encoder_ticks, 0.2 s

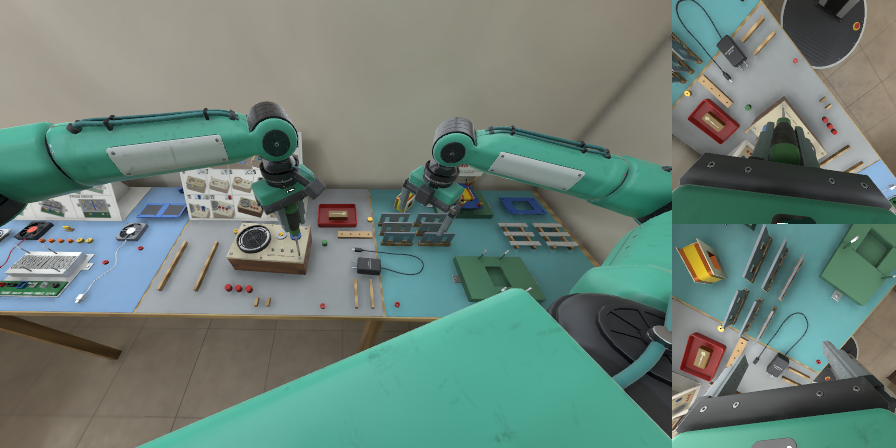R joints 76 79 -73 129 90 -94 -61, 425 -373 185, 0 0 -100, -94 -34 0, 110. L joints 101 13 -92 103 101 -87 -73, 478 -53 233, -3 -1 -100, -29 96 0, 29. Torso joints 625. Base. Head -20 49. Camera 129 -29 611, 62 -23 -75, -34 -94 0
2915,2946,1221,3512,3072,976,1359,110,3192,2195,997,3222,3201,1057,1214,29,625,0,0,2048,1819,2602

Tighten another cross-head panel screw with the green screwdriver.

2915,2946,1221,3512,3072,975,1359,110,3213,2198,976,3224,3214,1089,1538,0,624,0,0,2048,1818,2602
